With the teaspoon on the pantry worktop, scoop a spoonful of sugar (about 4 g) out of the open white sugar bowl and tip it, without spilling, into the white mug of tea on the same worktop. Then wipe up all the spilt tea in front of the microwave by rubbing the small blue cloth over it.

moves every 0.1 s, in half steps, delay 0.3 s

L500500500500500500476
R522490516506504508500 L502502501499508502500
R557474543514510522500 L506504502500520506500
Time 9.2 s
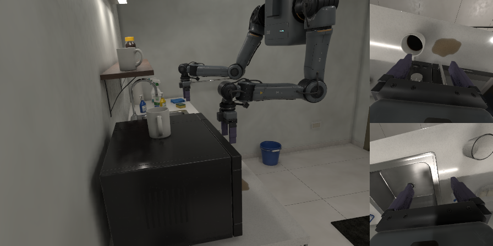C518 R494600700500600500516500401094e576552661 L537608516500600500516500401094e628561521

R583468560519516530500 L514506503501532511500
R586464563521516532500 L515508505501546515500
R562470546515512524500 L515508505498554518500
R528486522 L519510506496554518500
L517510506495554520500
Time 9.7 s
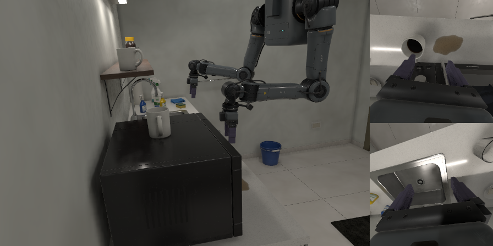C518 R509593711481597514505515401094e594559656 L540609517492600501492500400070e634561525

L515510507494554519500
L517510506492554518500
L516510503489554520500
L515510505487552521500
L517508506487552521500
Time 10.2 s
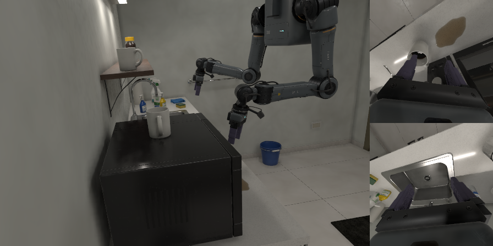C518 R513591714477596517502517402094e598559654 L544612518476597504444489418070e646559531

L517508506485552520500
L515508505482550521500
L516508503480550521500e546480420
L516508508480550521500e541476423
R499498502502500501500 L515506511478548522500e535472421
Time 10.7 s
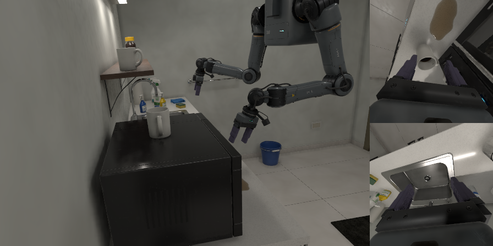C518 R513591714477596517502518402094e598559654 L549614520460591506416466458070e659556519

L515506507476548521500e529470427
L515506507474546521500
R500500500 L513506511471546522500
L513506511470544521500
L513506511470544521500
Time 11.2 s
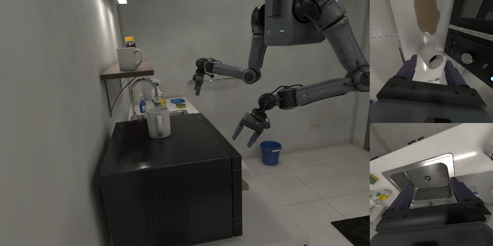C518 R513591714477596517502518402094e598559654 L553616522446584508417445509070e668548499

L513504511467542523500
L513504511465540522500e510486482
L514506513463540521500e508490488
L511506512463540521500e504490487
L511504510461538521500
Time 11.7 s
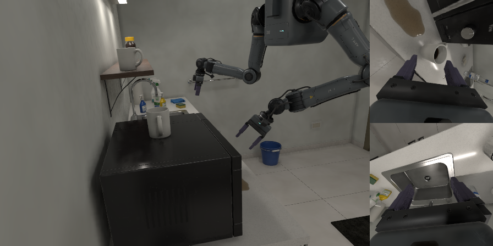C518 R513591714477596517502518402094e598559654 L556617525433574509443441557070e671543489

L515504511461536523500
L516506514459534522500
L514504513457534521500
L513502513457532521500
L513502513457530521500
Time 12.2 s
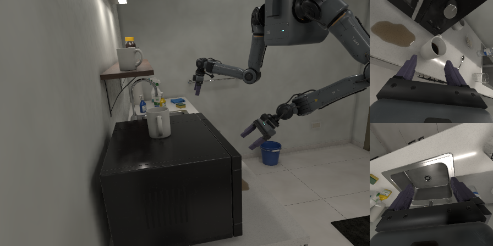C518 R513591714477596517502518402094e598559654 L560619528422562509480462590070e672541486

L513504513462526519500
L508502509470520515500
L504502506482512509500
hold
hold
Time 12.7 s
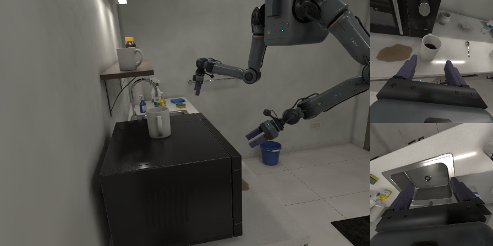C518 R513591714477596517502518402094e598559654 L563619531415551510509497600070e671541486

L500498500500500500500
B501497500
B505490500
B510480500
B515471500
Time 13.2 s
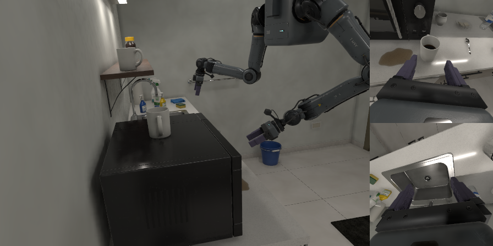C518 R513591714477596517502518402094e598559654 L563619532414550510511500599070e671541486

B519462500
B523455500
B526449500
B528445500
B529442500
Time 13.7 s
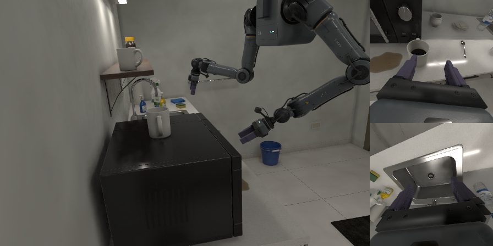C518 R501591730477596517502518402094e587559670 L552619547414550510511500599070e659541501

B530442499
B529443499
B528446500
B525450500
B522455500
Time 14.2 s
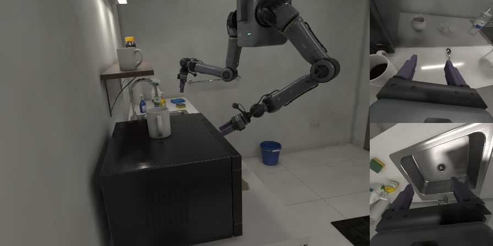C518 R480591759477596517501518402094e566559698 L531619576414550510512500599070e638541530

B519463500
B515471500
L501500496 B510481500
B505491500
hold
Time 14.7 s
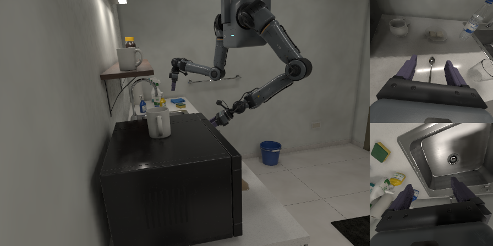C518 R465591780477596517502518402094e550559719 L515619597414550510511500599070e623541551

hold
hold
hold
hold
L500504500500500500460
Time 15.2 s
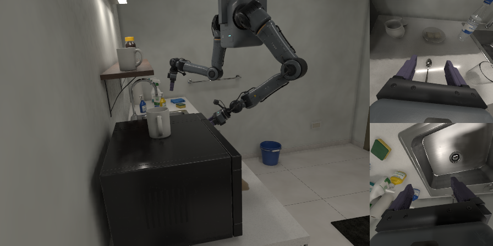C518 R464591781477596517502518402094e549559721 L514620599414550510511500599070e621541553

L502520501
L502542501
L502568501
L503586499
L503580499
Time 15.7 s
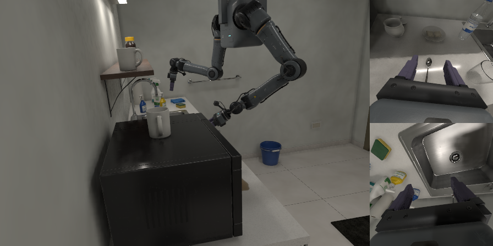C518 R464591781477596517502518402094e549559721 L514624599414550510512500599051e620543555

L503564499
L502550501
L501542503
L502532501
L501522498
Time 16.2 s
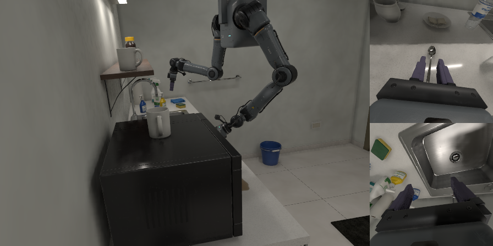C518 R464591781477596517502518402094e549559721 L515644599414550510512500599030e613550563

L500512500
hold
hold
hold
hold
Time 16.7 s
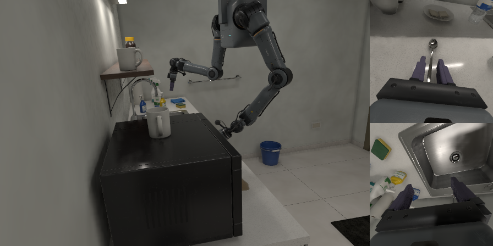C518 R464591781477596517502518402094e549559721 L515649599414550510512500599030e611552566

hold
L501500498
hold
L501500498
hold
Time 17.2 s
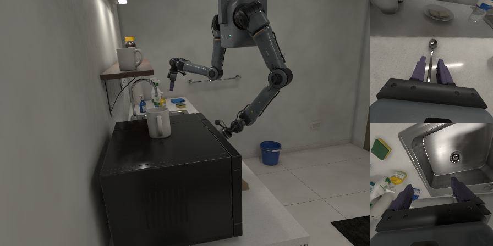C518 R464591781477596517502518402094e549559721 L515649599414550510512500599030e611552566

hold
L500500500500500500470
hold
hold
hold
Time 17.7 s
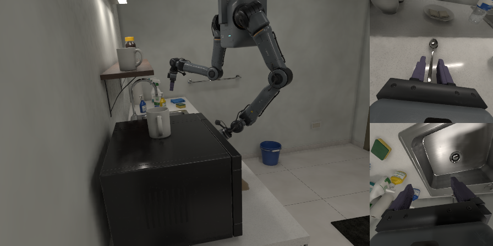C518 R464591781477596517502518402094e549559721 L515649599414550510512500599030e611552566

hold
hold
L501488503
L503468505
L503444505
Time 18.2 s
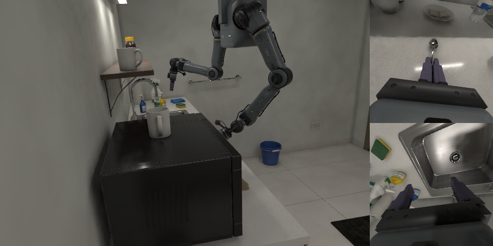C518 R464591781477596517502518402094e549559721 L515649599414550510512500599007e611552566

L497418503
L490408492501500498500e532466456
L481410475499496491500
L468424457499492485500
L454442442499488478500
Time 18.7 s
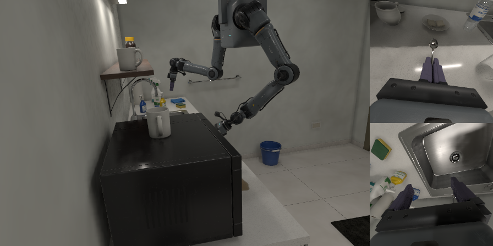C518 R464591781477596517502518402094e549559721 L515632599415551510511500599007e618545557

L445458433498486474500
L440470427499486470500
L437480424500486468500
L436486426501486471500
L437488430501486471500e441512486
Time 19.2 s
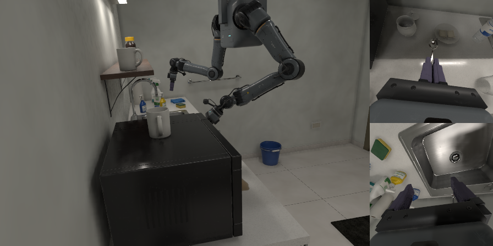C518 R464591781477596517502518402094e549559721 L502617583427569501500499600007e614540545

L438488428501486471500e438522502
L443488437503488473500e437526512
L457490452503490480500e441526518
L473496474502494488500
L489500490
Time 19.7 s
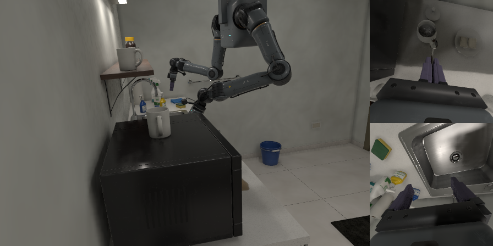C518 R464591781477596517502518402094e549559721 L485613563448585493487500599007e597544542

L498500499501500498500
hold
hold
hold
L494500498501500492500
